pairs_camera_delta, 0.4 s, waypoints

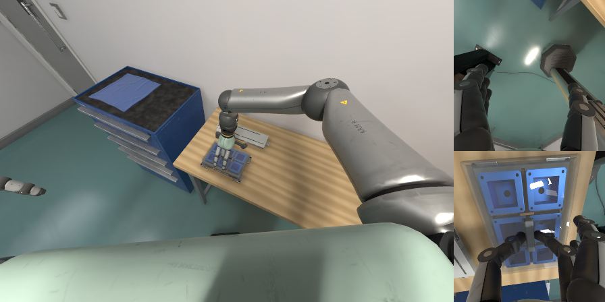R -2 18 770, -4 63 78, -43 69 -58, 10, tips 0 -14 144, 23 77 145, 0 14 147, -23 78 145. L -485 89 319, 0 57 82, 100 -6 4, 126, tips 0 76 145, 23 -74 147, 0 -74 147, -23 -74 147. Base. Camera 721, 0 -56 -83

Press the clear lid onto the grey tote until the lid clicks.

R: position x=+0 y=-1 z=-2 rotation rx=+0.2 ry=+0.5 rz=-0.4 grip=+7 thumb thumb_x=+0 thumb_y=-6 thumb_z=+0 index index_x=+0 index_y=+2 index_z=-1 middle middle_x=+0 middle_y=+5 middle_z=+0 ring ring_x=+0 ring_y=+2 ring_z=-1 | L: position x=+0 y=+0 z=+1 | base forward=+0 left=+0 turn_left=+0.0
